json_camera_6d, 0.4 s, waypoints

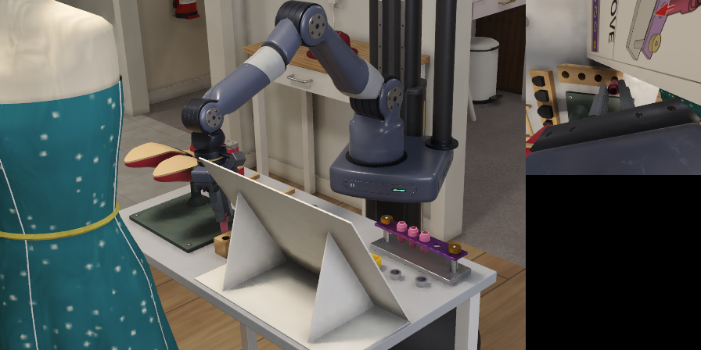R -85 84 1748, 18 92 34, -46 38 -80, 21. Camera 1663, -6 -92 -40
{"arm": {"position": [-0.085, 0.084, 1.748], "rotation": [0.871, 0.007, -0.491, -0.456, 0.381, -0.804], "gripper": 0.021}}

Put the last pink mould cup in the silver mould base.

{"arm": {"position": [-0.077, 0.007, 1.713], "rotation": [0.867, 0.010, -0.498, -0.464, 0.381, -0.800], "gripper": 0.016}}
